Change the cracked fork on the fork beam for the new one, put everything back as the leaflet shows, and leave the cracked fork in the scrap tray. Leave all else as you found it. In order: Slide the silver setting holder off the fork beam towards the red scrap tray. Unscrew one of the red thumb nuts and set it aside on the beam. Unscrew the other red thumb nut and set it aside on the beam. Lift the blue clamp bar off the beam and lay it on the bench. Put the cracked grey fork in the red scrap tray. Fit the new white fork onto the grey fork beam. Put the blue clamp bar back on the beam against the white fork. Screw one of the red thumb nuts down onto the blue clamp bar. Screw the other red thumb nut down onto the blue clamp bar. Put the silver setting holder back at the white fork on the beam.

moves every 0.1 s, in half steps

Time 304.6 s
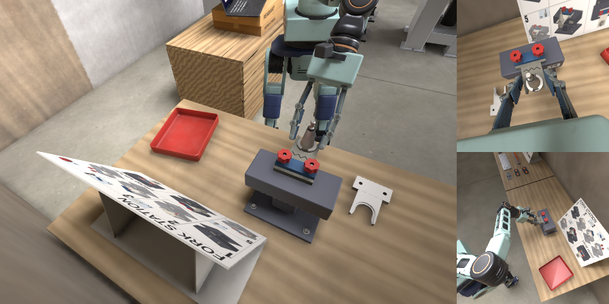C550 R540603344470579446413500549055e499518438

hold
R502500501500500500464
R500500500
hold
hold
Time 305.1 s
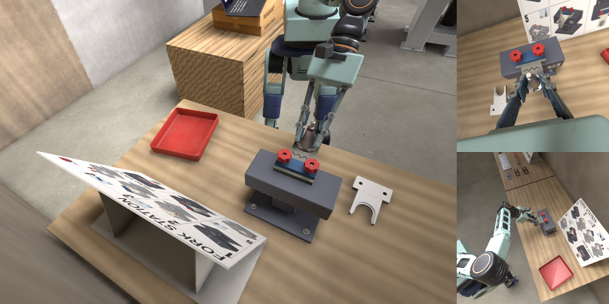C550 R540603344470579446412500548029e499518438

hold
hold
hold
hold
R509500515
R516500532
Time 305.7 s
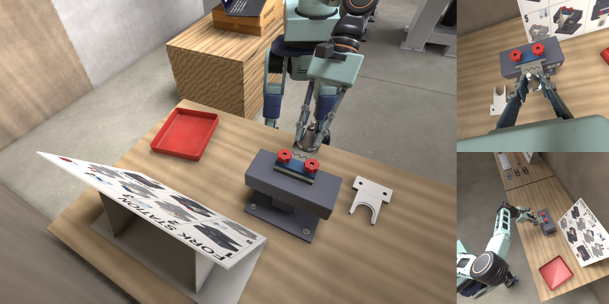C550 R540603345470579446413500548029e499517438

R523500541
R524500544e497496507
R523500546e497498507
R514498546500502500500e497492512
R482498549500508500500e486490531
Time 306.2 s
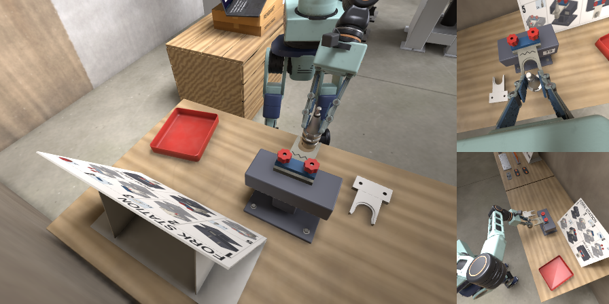C550 R546603357470579446413500549029e498516441

R442498550500512500500e475490555
R413500546500516500500e467490571
R405504540500516500500e468496574
R401512525502514501500e471504568
R400520511502510501500e475510559
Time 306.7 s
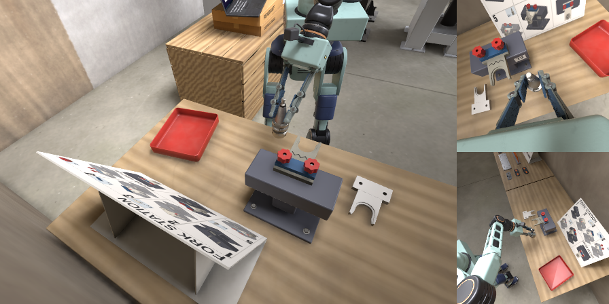C550 R525605368464579451420500559029e491515458

R399524504499508502500e480512553
R399526500499508502500e481518546
R402524499500508500500e484520539
R402524499500508500500e486520535
R400524498499508502500e488518530
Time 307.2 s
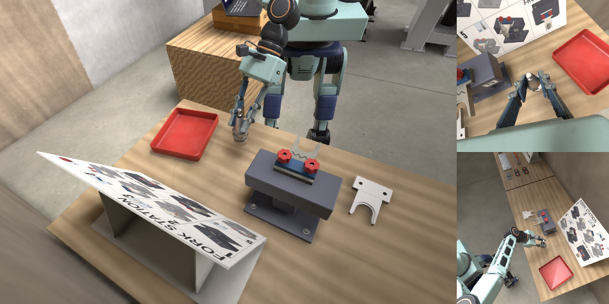C550 R497613368460579454424500565029e486520470

R404530498499508502500e488526521
R433542498e488532512
R465554499500504500500e489542495
R489548499
R500530500
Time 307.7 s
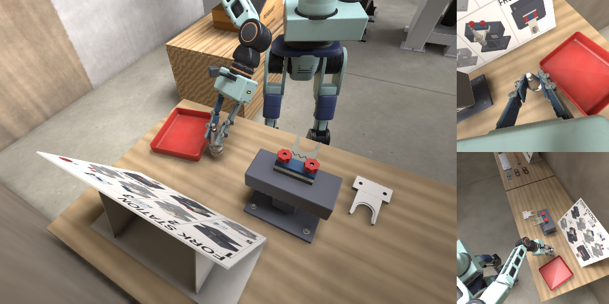C550 R481625367458579456427499569029e483529472

R504512502
hold
hold
R502502501500500500527
hold
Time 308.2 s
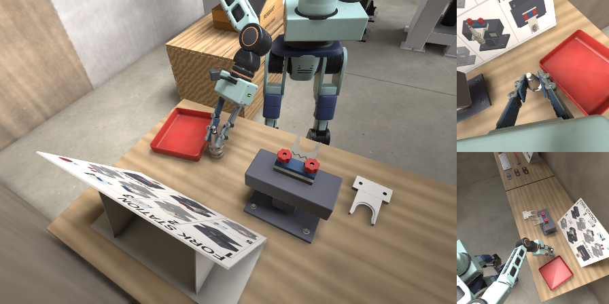C550 R481626367457579455427500569030e482530472

R502502501
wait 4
R500500500
hold
hold
R508484510
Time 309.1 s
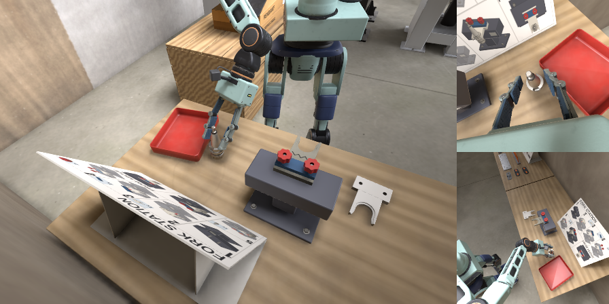C550 R482627368457579455427500569056e482530472

R520464518501500498490e505470518
R537440521503506495500e510456511
R548426515506512492500e518444495
R547434493509522489500e522450462
R544448467512528483500e525468432
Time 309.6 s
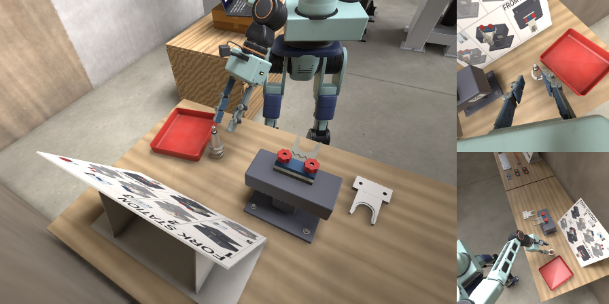C550 R491611371458582462434501575046e486519471

R541458453511532481500e526484419
R540462450511532481500e527492418
R540466450512532479500e528500420
R540468450512532479500e529504423
R540472450509532480500e530510426
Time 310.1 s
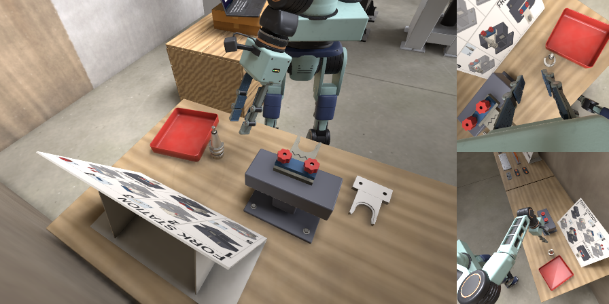C550 R502601358467593483459502591046e493517450

R541474449507532481500
R542480447506532478500
R542484447506530478500
R543488445503530479500
R545490446500530480500
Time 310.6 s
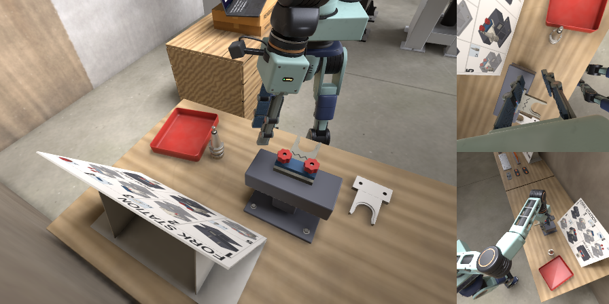C550 R514596343483599497488501599046e502521431

R545492446501530478500
R540494446501530478500
R533496456500524485500
R522496471500516491500
R511496485498508495500
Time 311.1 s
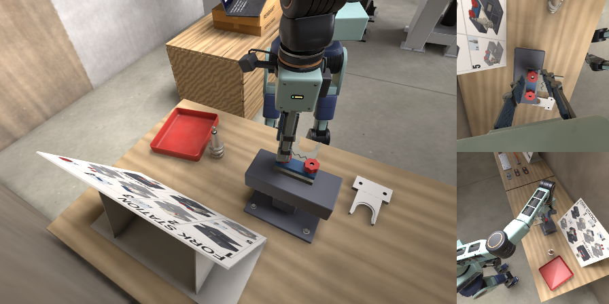C550 R524595331499600501512499599046e513527418

hold
hold
R500500500
hold
hold
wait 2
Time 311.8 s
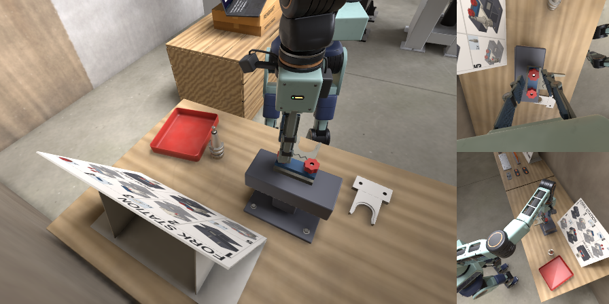C550 R524594331500600500513500599046e512527418

R502514501
R505528503
R504534502
R500530500
R500518500
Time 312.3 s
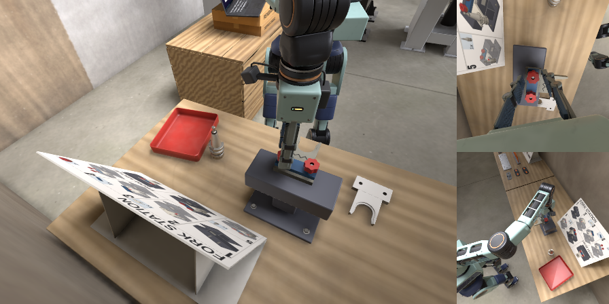C550 R524601331500600500513500599046e511529418

hold
hold
R500500500500500500475
hold
hold
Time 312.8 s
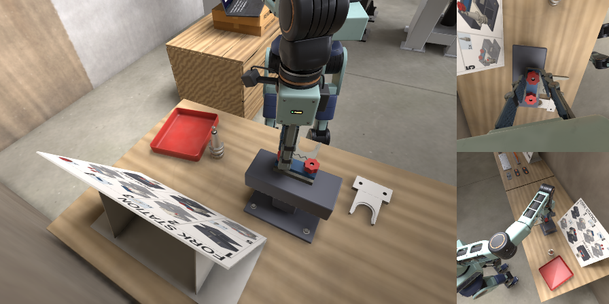C550 R525602331500600500513500599033e511530418

hold
hold
R500500500
hold
hold
R500500500500460500500e497514497
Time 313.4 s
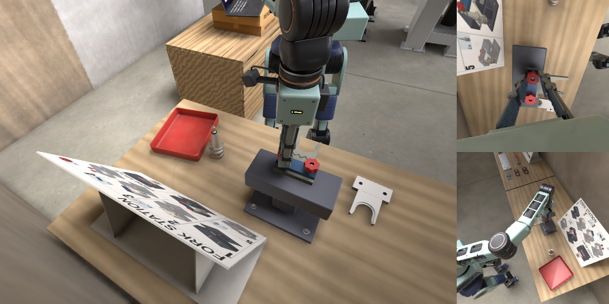C550 R525602331500600500513500599030e511530418

R500500500500422500500
R500500500500406500500
R500500500502406501500
R500500500502404501500
R500500500502404501500
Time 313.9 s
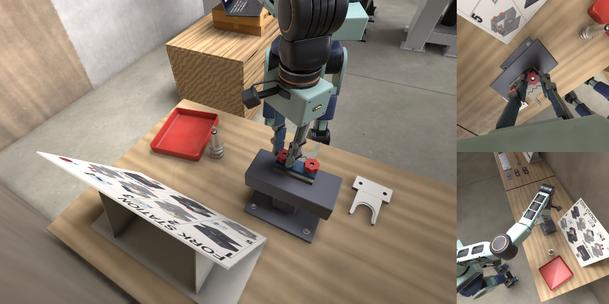C550 R525602331500600500437500578030e510532418

R500500500502406501500
R500500500502406501500
R500500500501404503500
R500500500499412502510
R500500500499446502500
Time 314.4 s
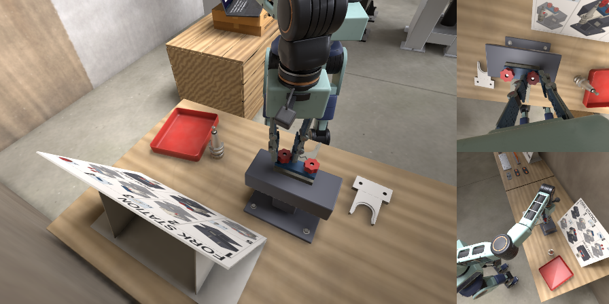C550 R525602331501600501400501509030e510533418

R500500500499480502500
R501498498502496501500
R498498499502508501500e503506497
R500500500500546500500
R499502502500586500500
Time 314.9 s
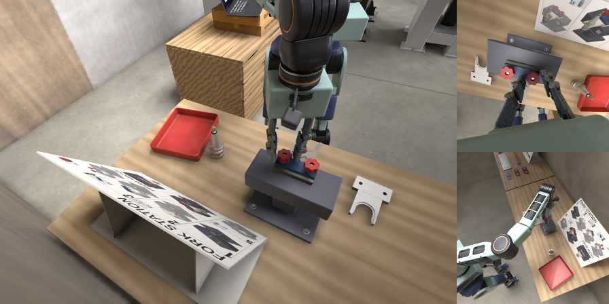C550 R525601331500600501400500507040e511534418

R500500500500604500500
R501500498498610499500
R500500500498610499500
R499500502500610500500e500498500
R500500500500608500500
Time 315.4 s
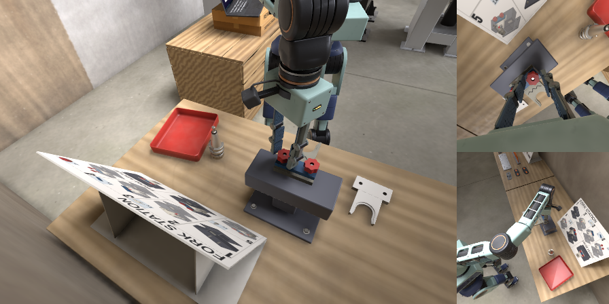C550 R524601331500600501453499588040e511532418

R500500500500608500500
R500500500500608500500
R500500500498608499500
R500500500498610499500
R500500500500610500500
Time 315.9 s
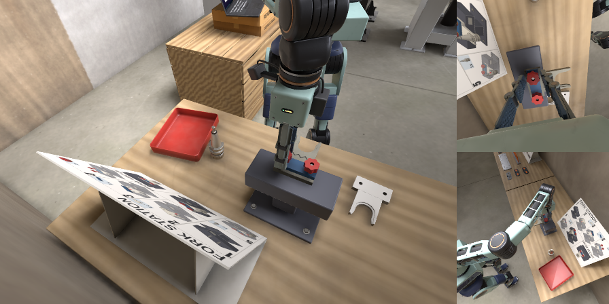C550 R524602331500600501541499591040e512529418

R500500500500608500500e503496499
R502500501498608499500
R500500500498608499500
R500498500500610500500
R500500500500610500500
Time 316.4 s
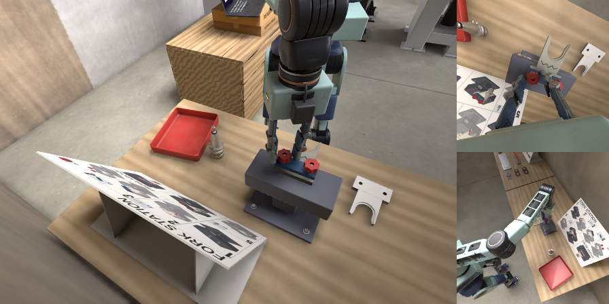C550 R524601331500600501600500502040e513526418

R500500500500610500500
R502500501500608500500
R500500500500608500500
R500500500498608499500e502492501
R500500500498610499500
